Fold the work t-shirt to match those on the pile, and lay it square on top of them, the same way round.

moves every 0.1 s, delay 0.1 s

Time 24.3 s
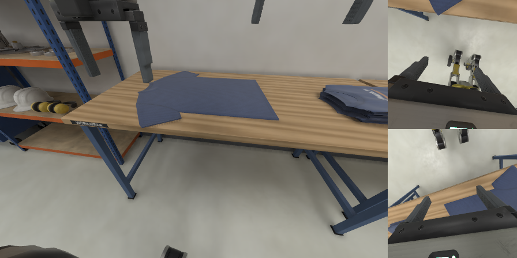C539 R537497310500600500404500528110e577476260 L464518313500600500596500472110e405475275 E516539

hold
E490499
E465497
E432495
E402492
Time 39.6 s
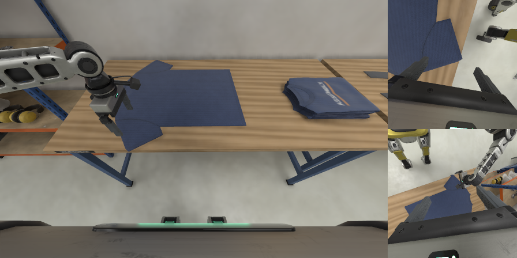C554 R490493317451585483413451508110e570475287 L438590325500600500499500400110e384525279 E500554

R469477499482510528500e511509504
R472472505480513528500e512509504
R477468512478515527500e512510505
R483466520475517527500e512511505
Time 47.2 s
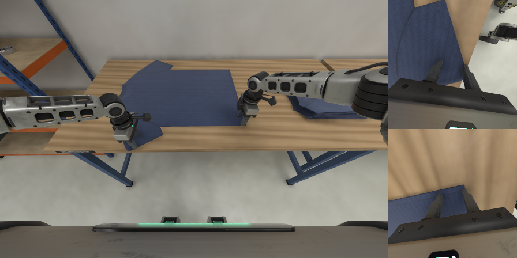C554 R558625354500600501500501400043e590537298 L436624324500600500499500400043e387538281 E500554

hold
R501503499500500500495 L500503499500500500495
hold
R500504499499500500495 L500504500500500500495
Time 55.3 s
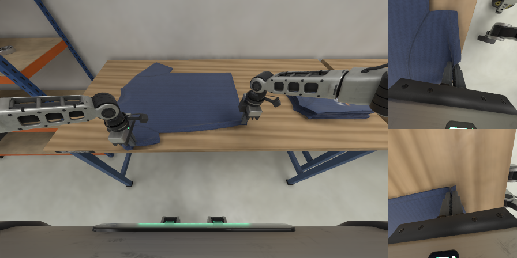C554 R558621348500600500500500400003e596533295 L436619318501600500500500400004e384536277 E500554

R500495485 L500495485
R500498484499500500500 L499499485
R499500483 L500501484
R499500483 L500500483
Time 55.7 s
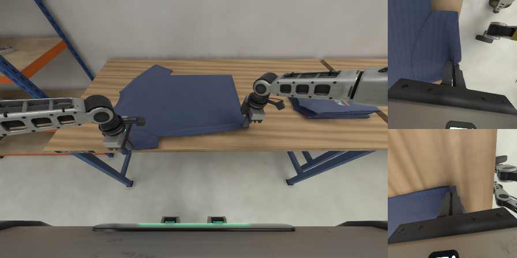C554 R558619341500600500500500400003e600531292 L436617312501600500500500400004e381535273 E500554

R499500483e508494494 L500499483
R500500482 L499499483
R500500482 L500500483
R501501481 L501500482
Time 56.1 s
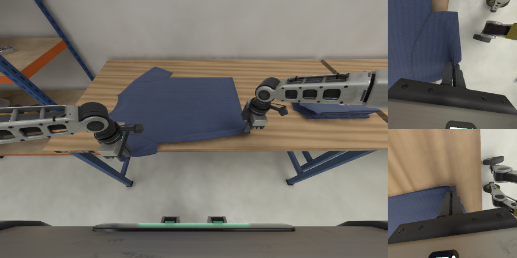C554 R558619334500600500500500400003e604529290 L436616304501600500500500400004e379535269 E500554

R501501482 L501500482
R501501482 L500500481
R500500482 L500500481499501500500
R501500482 L500500482
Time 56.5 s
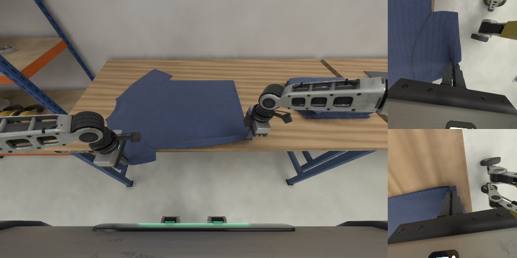C554 R558619326500600500500500400003e607529286 L436616296501600500500500400004e377535265 E500554

R501500483 L500501483
R500500483 L499501482
R500500483 L499500483
R500501484 L500500485e498498494
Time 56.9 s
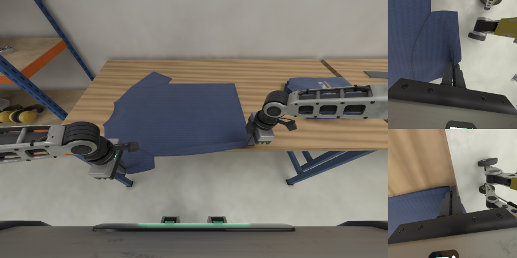C554 R558619318500600500500500400003e611529283 L436616288500600499499499400004e375535261 E500554

R500501485 L500500485e499498495
R499501486 L500499486e498498494
R499500488 L500499486
R499500489 L499500488
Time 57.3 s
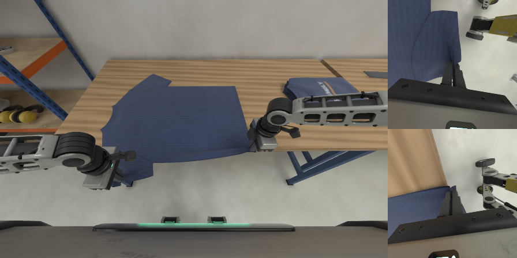C554 R558619311500600500500500400003e613529280 L436616282500600499499499400004e374534258 E500554

R500500490 L499501489
R500500492e502497498 L500500490
R500499493 L501500492
R500499494 L500500495
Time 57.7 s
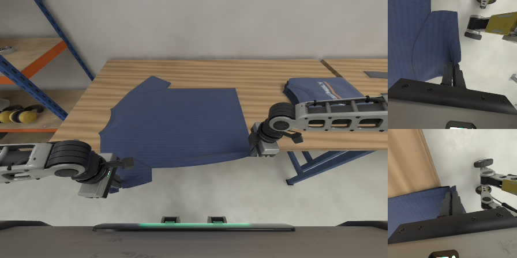C554 R558619307500600499500499400003e614529278 L436616277501600499499499400004e373534255 E500554

R500500496 L500500497
hold
hold
hold
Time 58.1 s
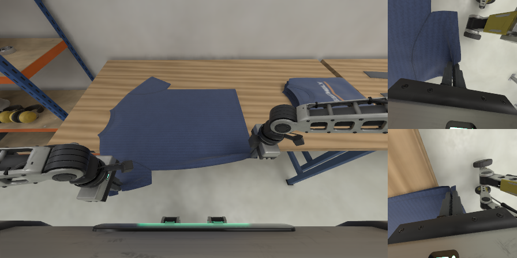C554 R558619305500600499500499400003e614529278 L436617275500600499499499400004e372534255 E500554

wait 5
R500499500 L500495501500499501500
R501497501 L499490502
R501495502499500500500 L500487504499500500500
R500495502497500500500 L500484506497500500500
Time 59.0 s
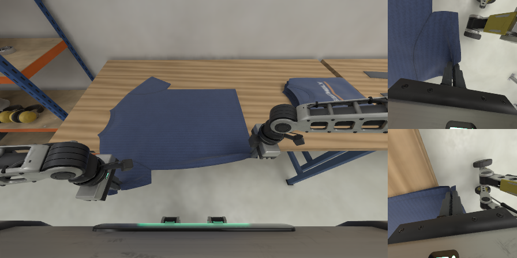C554 R558619305500600499500499400003e615529278 L436614276500600499500499400004e372533254 E500554

R499494503497500500500 L500480508496500500500
R500494504497500500500 L500478508496500500500
R501493505496500500500 L501477508496500500500
R500493505496500500500 L501477511496500500500
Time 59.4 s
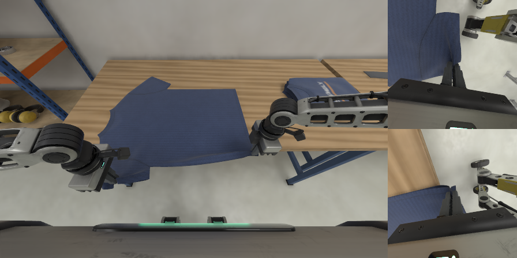C554 R558616307500600495500495400003e614528278 L436606279500600495500495400004e372531255 E500554

R500494505495500500500 L500476516496500500500
R500494506495500499500 L500476519495500500500
R500494507495500500500 L501477522495500500500
R500495508495500500500 L501478524495500500500
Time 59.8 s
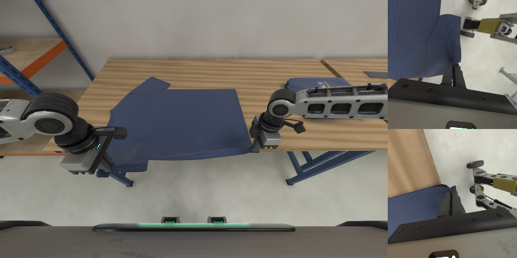C554 R558613309500599488500488401003e612527281 L436595285500599488500488401004e373528259 E500554

R500495508495500500500 L500480525495500500500
R499495509495500500500 L500483527495500500500e509492521
R499495510495500500500 L501485528495500500500
R500496509495500500500 L501486530495500500500
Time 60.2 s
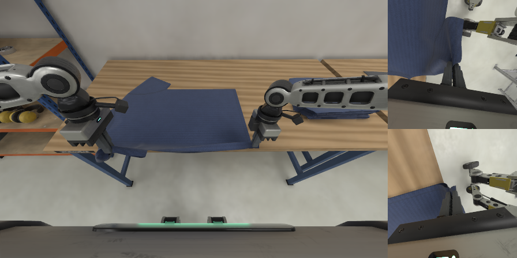C554 R558611313500598480500480402003e610526284 L436586296500598480500480402004e377525268 E500554

R500498509495500500500 L501488531495500500500
R500499509495500500500 L500491532495500501500
R500499509495500500500 L499495533496500501500
R500499509495500500500 L498498533496500500500
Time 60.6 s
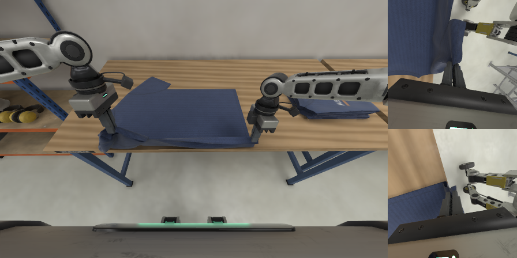C554 R558609317500596473500473404003e606527287 L437581310500596472500472404004e383524278 E500554

R500500509495500500500 L499500530496500500500
R500501508496500500500 L499501527496500500500
R500501507496500500500e491500508 L500503524497500500500e516499518
R500501507497500500500 L500506522497500500500e517499516
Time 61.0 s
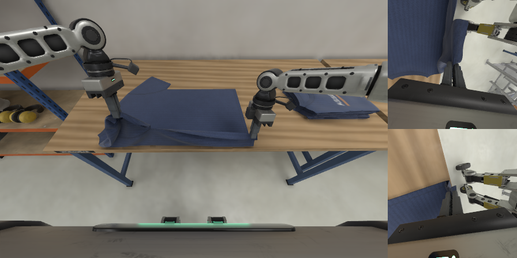C554 R558609321500594466500466406003e602528291 L436580324500594465500465406004e391524287 E500554

R501500506497500500500 L500506519497500500500
R501501505497500500500 L499506516498500500500
R501502504498500500500 L499506513498500501500
R500501503498500500500 L499505510
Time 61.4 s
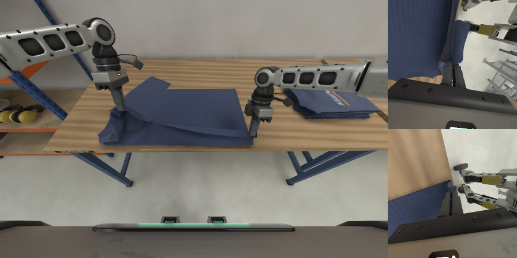C554 R558609324500592461500461408003e599528294 L436582332500592461500461408004e398524293 E500554

R500500502 L500503506500500500500
R500500501
hold
hold
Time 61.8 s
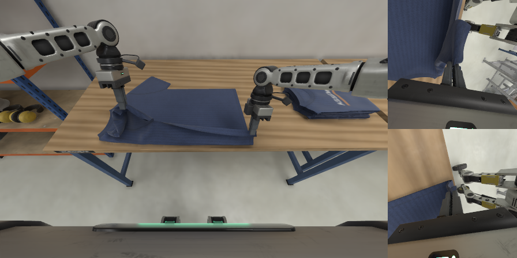C554 R558610324500592460500460408003e598529294 L436584335500592460500460408004e401525295 E500554

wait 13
R500500499
R500500498 L500500499 B501500500
R500500497 L500500497 B503500500
R500500497 L500500496 B504500500
